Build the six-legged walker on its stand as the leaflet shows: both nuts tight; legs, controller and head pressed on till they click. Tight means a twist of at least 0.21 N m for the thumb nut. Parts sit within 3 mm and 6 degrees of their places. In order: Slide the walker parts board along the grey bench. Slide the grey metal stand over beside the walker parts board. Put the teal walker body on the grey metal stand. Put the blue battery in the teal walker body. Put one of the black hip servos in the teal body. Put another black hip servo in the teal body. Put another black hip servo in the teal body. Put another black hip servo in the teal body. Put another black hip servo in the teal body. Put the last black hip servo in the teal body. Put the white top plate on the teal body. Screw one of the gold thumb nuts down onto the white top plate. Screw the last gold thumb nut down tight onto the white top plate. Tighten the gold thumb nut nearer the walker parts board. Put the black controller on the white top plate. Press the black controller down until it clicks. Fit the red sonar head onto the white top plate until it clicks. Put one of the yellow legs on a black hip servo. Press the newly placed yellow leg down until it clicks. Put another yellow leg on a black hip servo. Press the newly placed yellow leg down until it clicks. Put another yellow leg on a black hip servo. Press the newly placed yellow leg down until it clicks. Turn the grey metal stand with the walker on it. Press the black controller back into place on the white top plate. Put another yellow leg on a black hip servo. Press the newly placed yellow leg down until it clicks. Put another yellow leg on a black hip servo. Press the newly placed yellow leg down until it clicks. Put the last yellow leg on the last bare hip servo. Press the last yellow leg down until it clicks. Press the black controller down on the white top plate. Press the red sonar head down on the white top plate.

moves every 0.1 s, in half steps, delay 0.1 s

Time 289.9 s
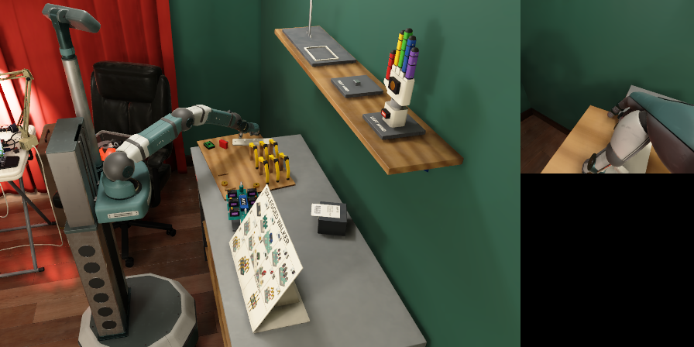C535 R490808771484586549595500530058t515497624i515596625m507543574e423728670

R505502468
R505500468500502500500
R504500466500504500500t498500500
R503492473
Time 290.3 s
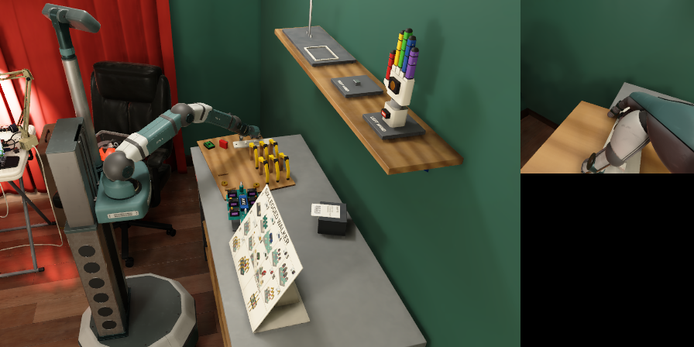C535 R491808764486586550596500528058t516497624i515597625m507543574e423722667

R502476487
R507464487497500499500
R514460472495500498500t501500500
R517464461493500499500
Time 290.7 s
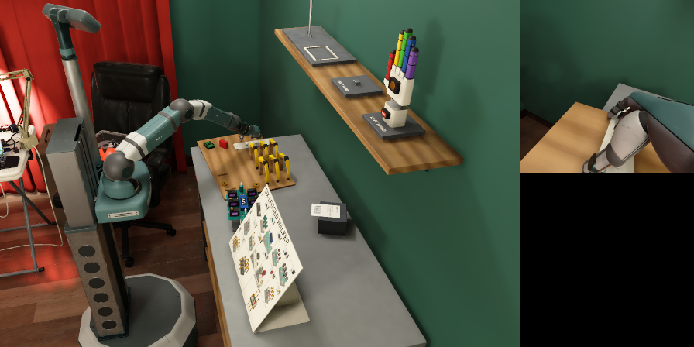C535 R492804760486586549596500527058t514497624i515597625m507543574e423716665

R516474464493500499500
R513484474495500498500
hold
hold
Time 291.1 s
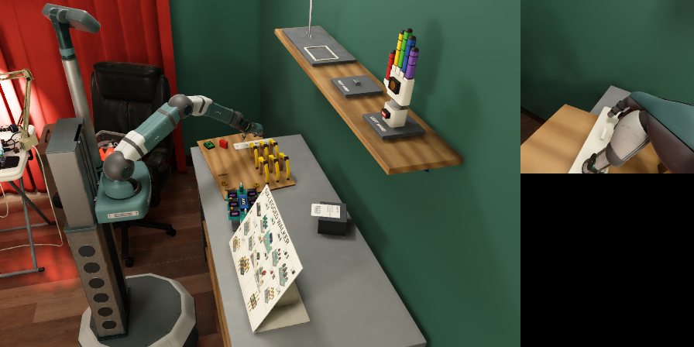C535 R496798752487588546596500526058t515497624i515597625m507543574e424709661

hold
R499500498
hold
hold
hold
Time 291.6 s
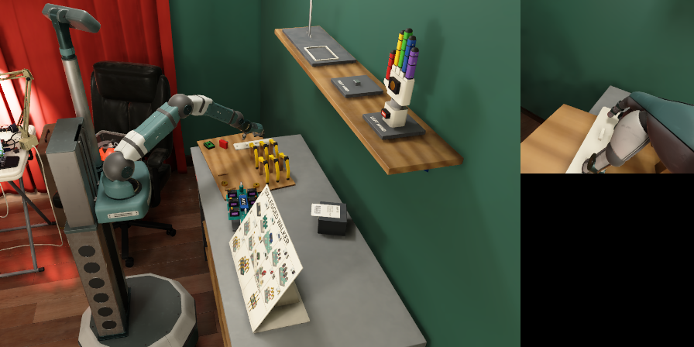C535 R496798752487588545596500527058t515497624i515597625m507543574e424709661

R498510501499498498500
R494522501497496499500
R495530503
R498530501
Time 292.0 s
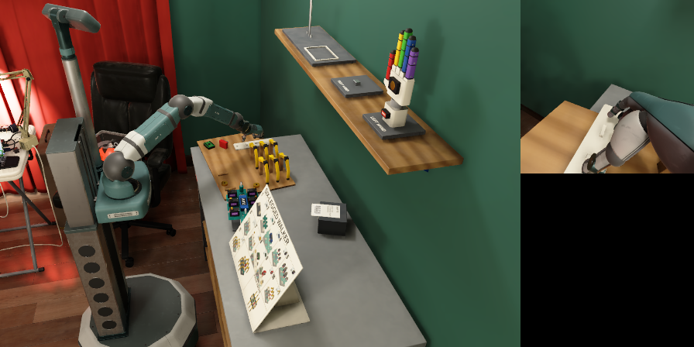C535 R495801752487589544596500528058t515497624i515597625m507543574e424710662

R500526500
R499522498
R500512500
hold
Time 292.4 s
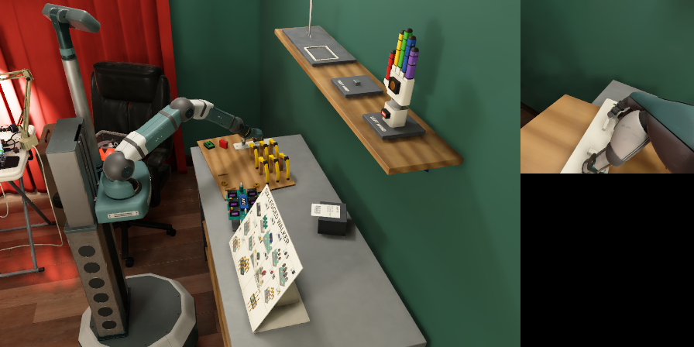C535 R495807752487589544596500528058t516497624i515597625m507543574e425714663

Rt499501500
Rt499506500i500494500
Rt499512500i500488500
Rt500507500i500496500
Rt499506500i500495500m500500499
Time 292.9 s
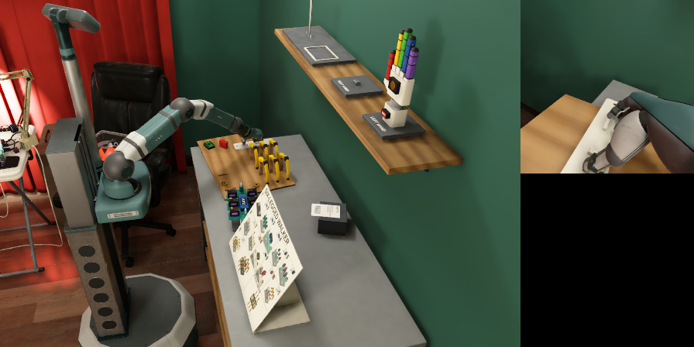C535 R495806752487589544596500528052t516501624i515591625m507543574e425714663

Rt499504500i500496500m500500497
Rt499506500i500494500
Rt499506500i500494500m500500497
Rt499506500i500493500m500500497
Rm500500497
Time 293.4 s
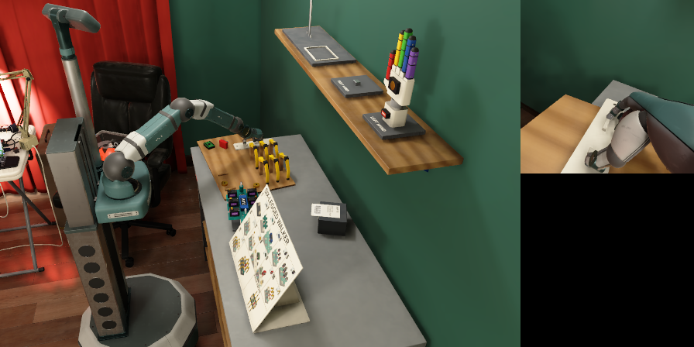C535 R495806752487589544596500528046t516505624i515589625m507543570e425714663

Rm500500497
R498502501495494498500
R499500503489490497500
R498500505485484494500
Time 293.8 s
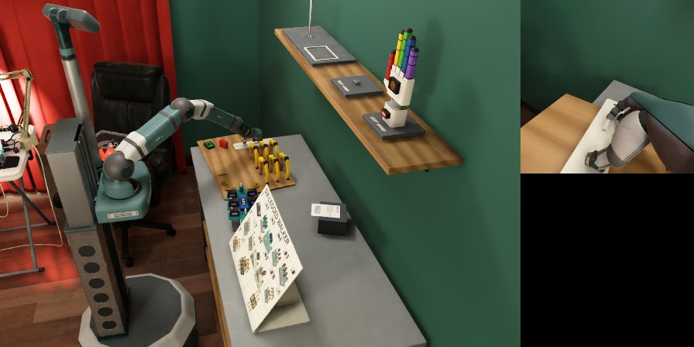C535 R495806752487590541595500531046t516505624i515588625m507543567e425714663

R497498506483480494500
R496498509481476490500
R497498511480474488500
R496500509480472488500
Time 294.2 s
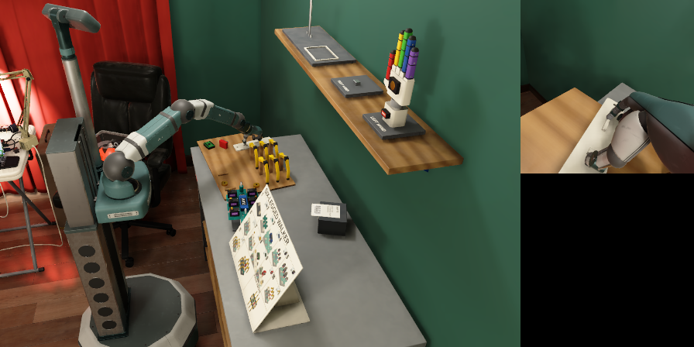C535 R494806753487595527589500545046t516505624i515588625m507543567e425716664

R498500508480472488500
R498498508482470487500
R495500507483470486500
R495500507485470485500
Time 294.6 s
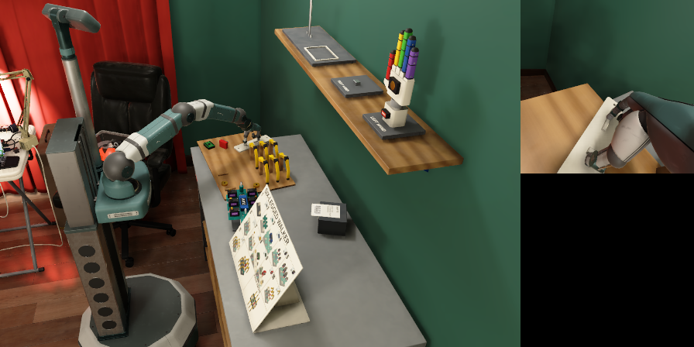C535 R494806754492599510577500563046t516505624i515588625m507543567e425721666

R495500507485470485500
R494502506485470485500
R494502506487470484500
R494502506488470482500
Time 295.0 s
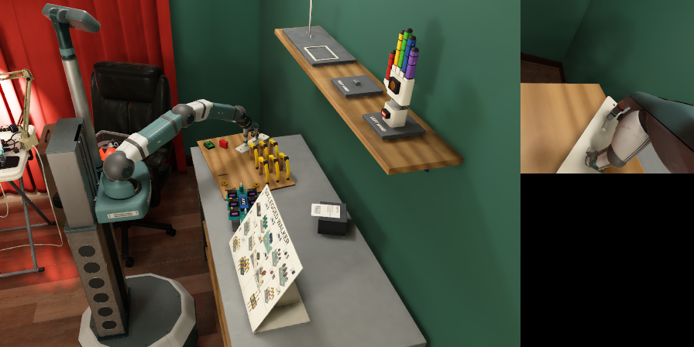C535 R493806755502600498562500579045t516505624i515587625m507543567e424723667

R494502506489470481500
R494502506489470481500
R495502503489470481500
R494502501491472480500
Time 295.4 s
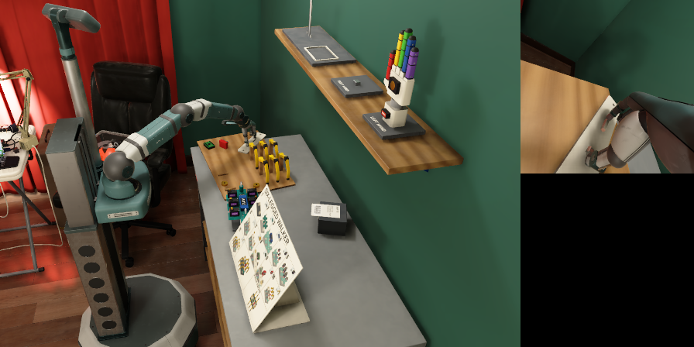C535 R493806756517598492542500591045t516505624i515587625m507543567e423723668

R494502501493472479500
R492504502494472476500
R493504504494472476500
R494504501495474475500
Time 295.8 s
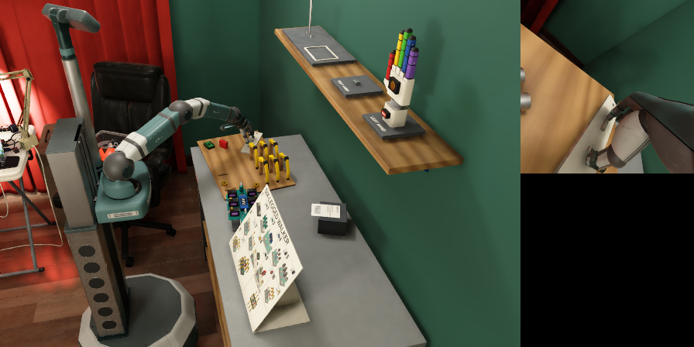C535 R492806756535593492522500598045t515505624i515587625m507543567e422720668

R494504501497474474500t500507500i501494500m500501500
R493504499496476472500
R495506498499476473500
R496504497500480475500t500506500i500495500
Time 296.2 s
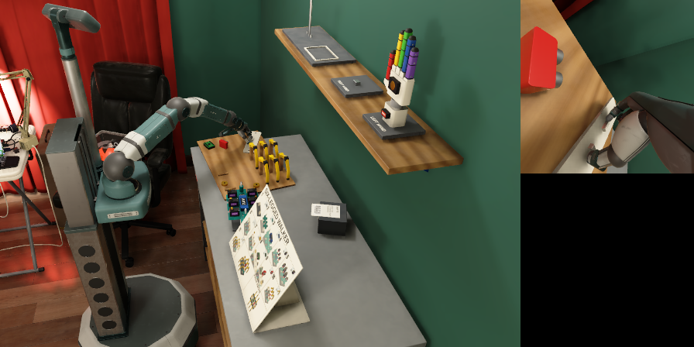C535 R492806757553585498503500600041t515509624i515584625m507544567e420716668

R496502497501484477500t500505500
R496502500502488483500m500500501
R498502501500492488500t500497500i500504500m499500506
R500500500t501496500
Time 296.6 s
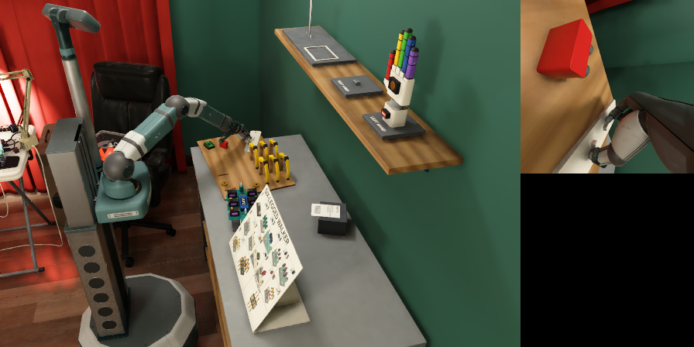C535 R491807757565576505493500600034t515513624i515580625m507544567e419714668

Rm500500505
R500500500502500499500t500498500m500499503
hold
Rm500500501
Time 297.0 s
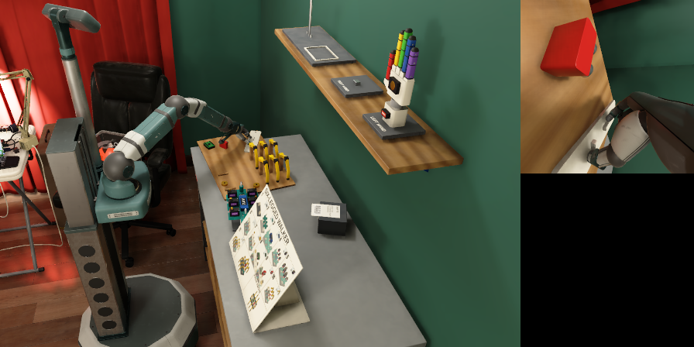C535 R491807757567574506491500600040t515509624i515584625m506544574e419714668

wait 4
Rt501492500i500508500
Rt501488500i500510500
Rt501488500
Rt500494500
Rt500501500
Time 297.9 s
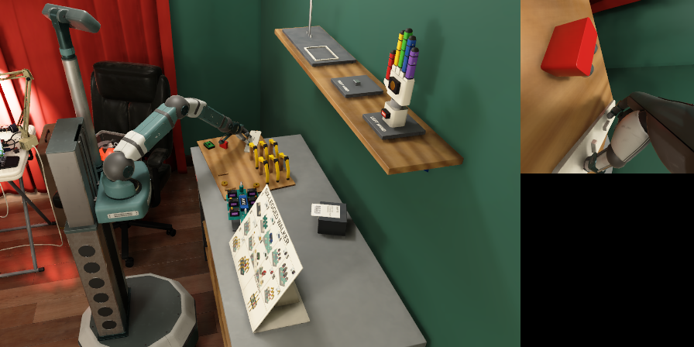C535 R491807757567574506492500600055t515498624i515593625m506544574e419714668

hold
R499494498
R499476498
R500456500t500508500i500490500
R500438500t500512500i500487500
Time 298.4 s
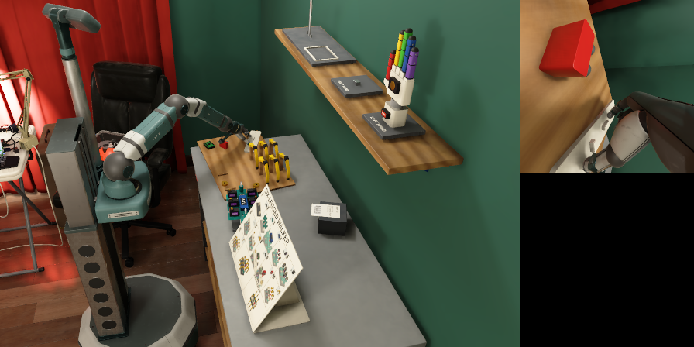C535 R491805756567574506492500600054t515499624i515594625m506544574e419712667

R500426500t500512500i500488500
R500418500t500504500
R502414495t500504500
R505412477498502501500t499500500i500499500
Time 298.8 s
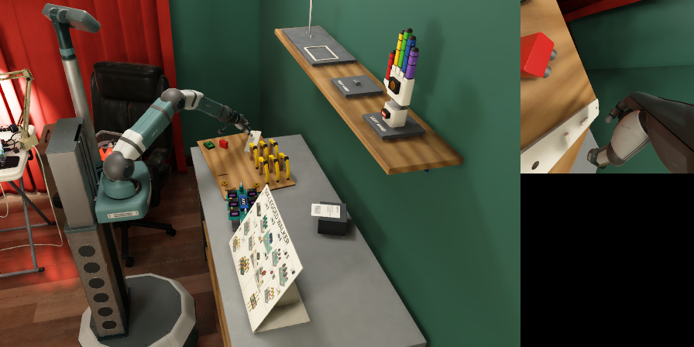C535 R491790757567574506491500600036t515511624i515580625m506544574e416703664

R511422453498506501500t500504500i500495500m500500498
R517452424501510502500t500499500i500500501m500499500
R522482403501512502500t500504500i500496500m500500499
R524496395500514500500t500501500i500502500m500500501
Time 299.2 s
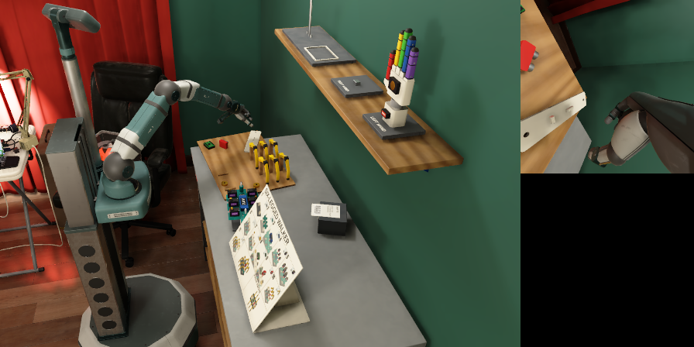C535 R493774747567574503495500600033t515513624i515577625m506544573e414691656

R524500395498514501500
R526500394499516503500
R525500392499516503500
R525500392498516501500
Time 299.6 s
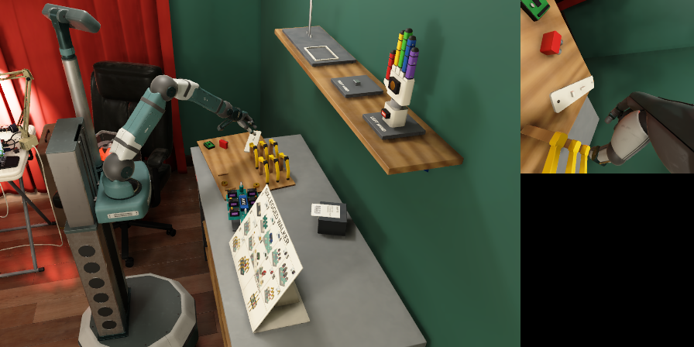C535 R497774725566575496506499600032t515514624i515579625m506544574e413682646

R525500392498516501500
R525500392498518501500
R526500394500518500500
R528500393500518500500
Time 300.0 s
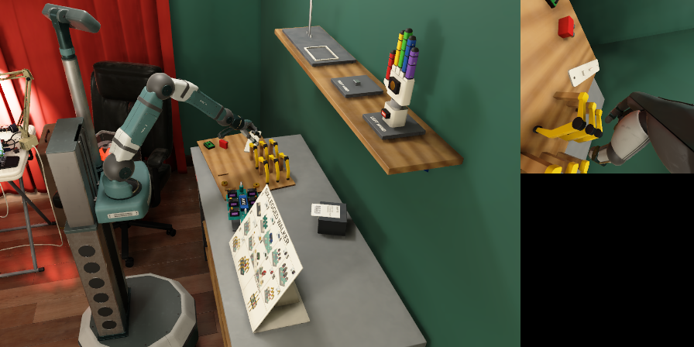C535 R502774702565575488518500598032t515514624i515579625m506544574e412676636

R527500391499520503500
R526500390499520503500
R525500392498520501500
R525500392500520500500
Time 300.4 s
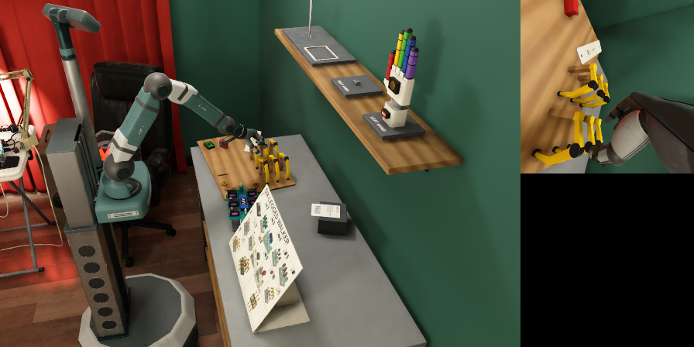C535 R507774680562576480531500595032t515514624i515579625m506544574e412673628

R525500392500520500500
R525500392498520501500
R524500391499522503500
R526498390501522502500
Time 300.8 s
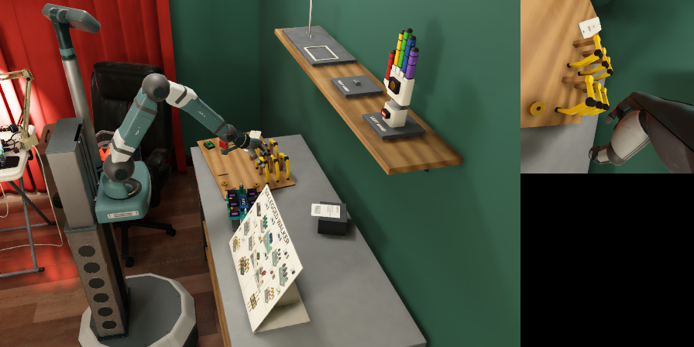C535 R511774657558576471545500589032t515514624i515579625m506544574e412670621

R525500392500522500500
R524500391500522500500
R524500395498520501500
R521500406498518501500
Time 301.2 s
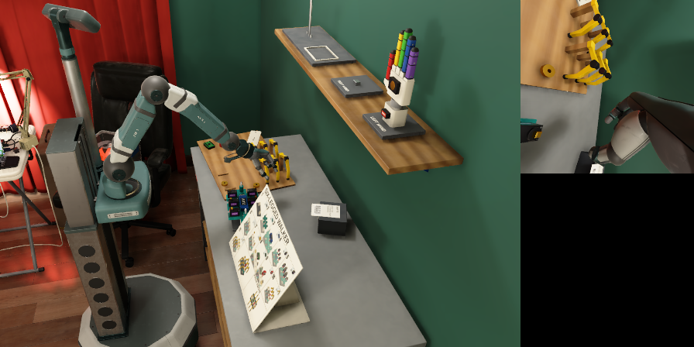C535 R516774635552577463559499581032t515514624i515579625m506544574e413670614

R518500421500516500500
R513500440500512500500
R509500458500508500500
R505500477
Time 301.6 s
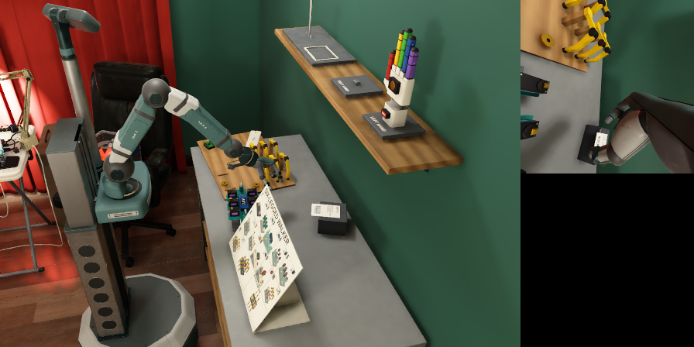C535 R520774618547577457568500574032t515514624i515579625m506544574e415670609

hold
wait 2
Ri500501500
Rt500496501i500506501
Rt501490501i500515501
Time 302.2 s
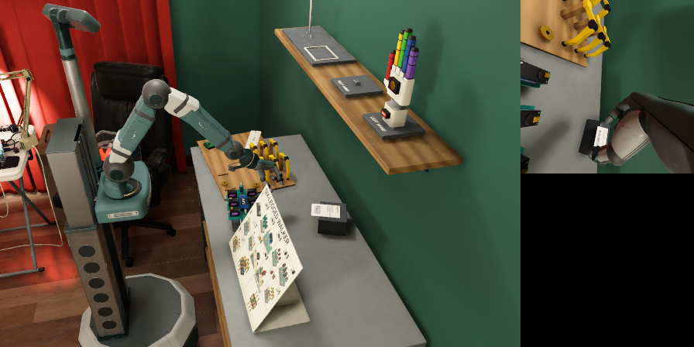C535 R520774615546577456569500572032t515514624i515579625m506544574e415670608

Rt500481500i500518500
Rt500481498i500516498
Rt500487498
Rt500492498i500507498
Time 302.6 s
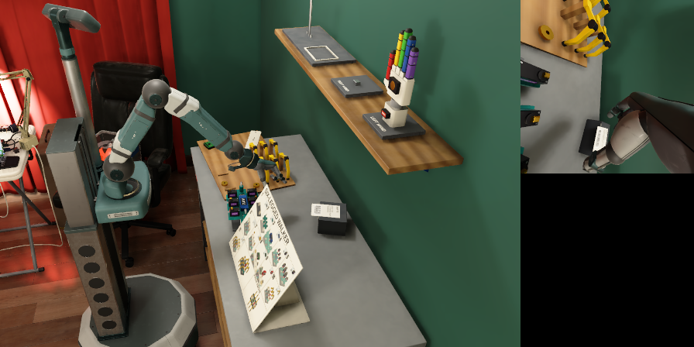C535 R520774615546577456569500572059t515497625i515598626m506544574e415670608

Rt500495499
hold
Rt500498500
B499500502
B494500511
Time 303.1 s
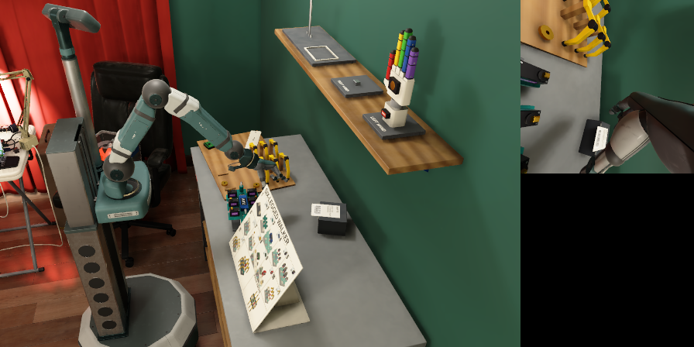C535 R520774615546577456569500572072t515488623i515605624m506544574e415670608

B486500527
R496496502 B477499547
R495496503 B470498565
R496498502 B466497575
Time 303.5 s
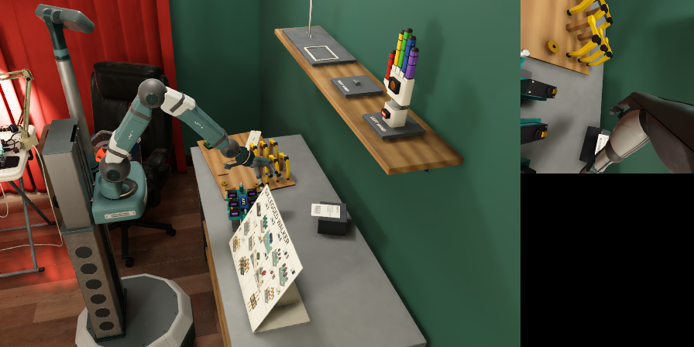C535 R514774623548577459565500576072t515488623i515605624m506544574e409670610

B464497579
R500500500 B464496577
B466497572
B471497559
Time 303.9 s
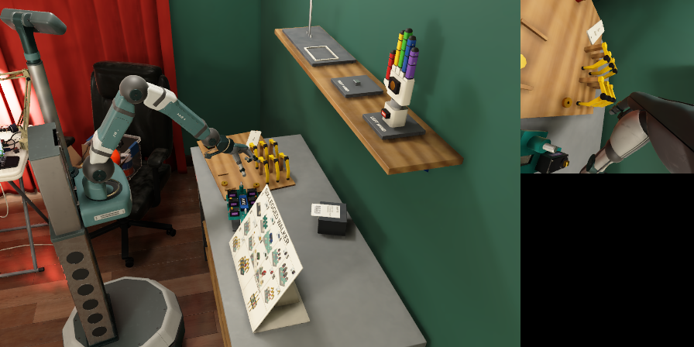C535 R491774652556577470548500588072t515488623i515605624m506544574e392670617

B478498545
R502502500 B487498528
R504502500 B496498512
R504502498 B502498508
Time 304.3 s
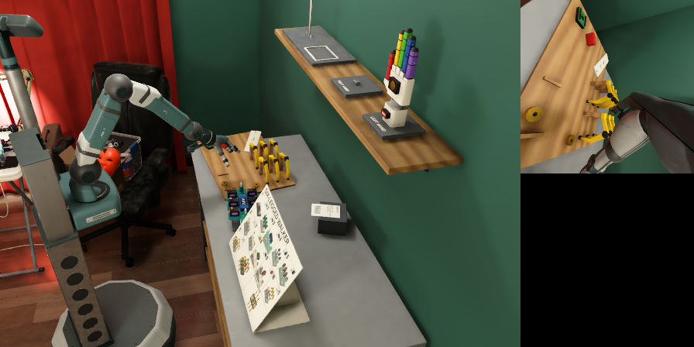C535 R474774667560577478535500594072t515488623i515605624m506544574e380670620

B506498515
B510499527
R500500502 B513499538
R500502504 B517499548
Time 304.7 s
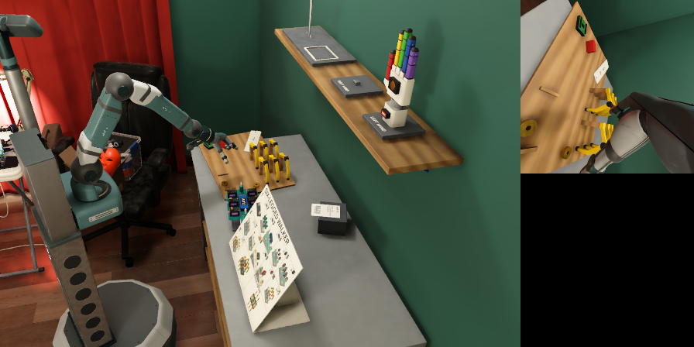C535 R472774675561577481531500595072t515488623i515605624m506544574e380670623

B520499557
B522500566
B524500573
B526500578
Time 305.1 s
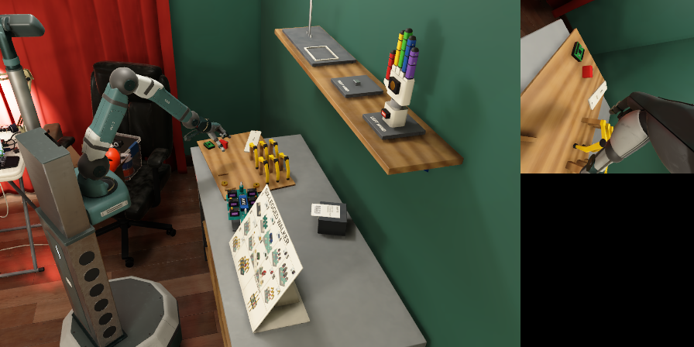C535 R463774702563577490516500599072t515488623i515605624m506544574e381670636

R500500502 B527501583
B528501587
B528501588
B528501587
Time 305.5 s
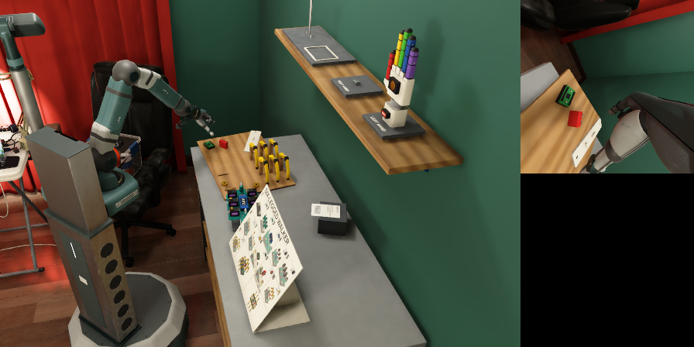C535 R443774736563577505493500600072t515488623i515605624m506544574e378670654

B528502587
B527502583
B524502577
B522501568
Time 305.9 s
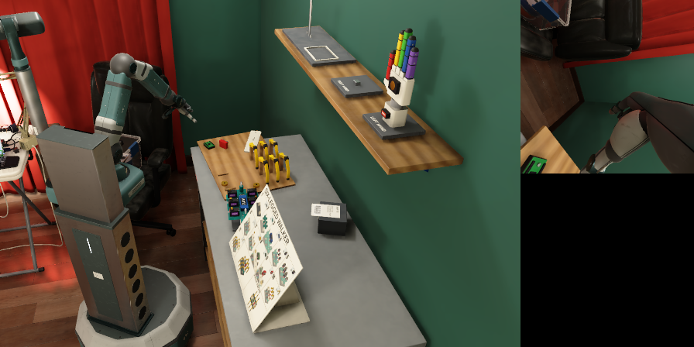C535 R415774767560577519470500595072t515488623i515605624m506544574e370670671

B520501560
R500500500 B517501551
B513501541
R501498499 B510500530
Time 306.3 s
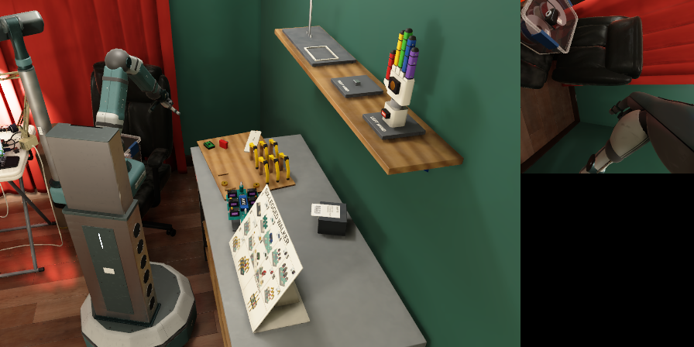C535 R390774784556577529454500589072t515488623i515605624m506544574e363670682

B506500518
R503500500
hold
hold
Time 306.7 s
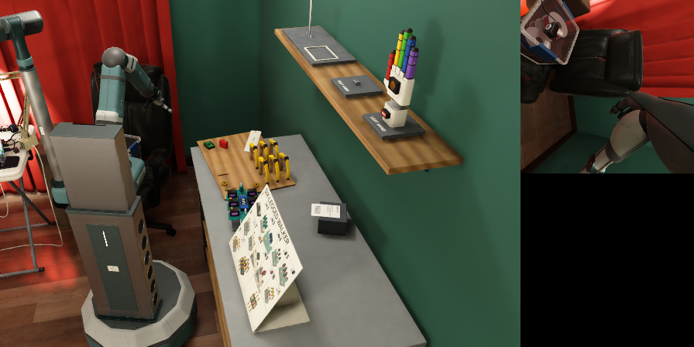C535 R380774789554577533449500586072t515488623i515605624m506544574e359670685

R500500500
hold
hold
hold
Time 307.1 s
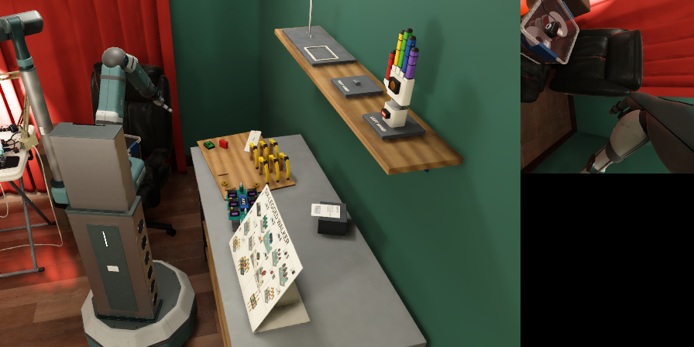C535 R381774789555577533449500586072t515488623i515605624m506544574e360670685

hold
hold
E494500
E478500
E455499
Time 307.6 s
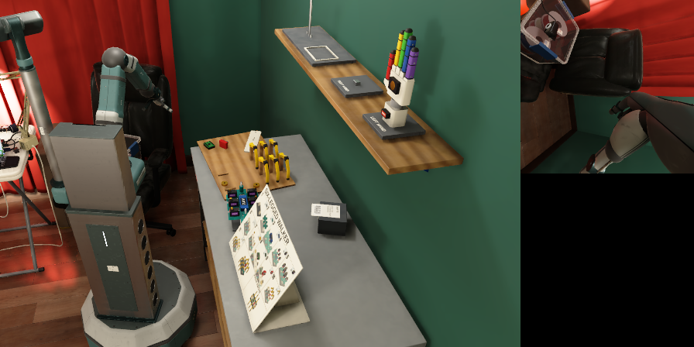C535 R381774788555577533449500586072t515488623i515605624m506544574e360670685

E427498
E400498
E376498
E356497
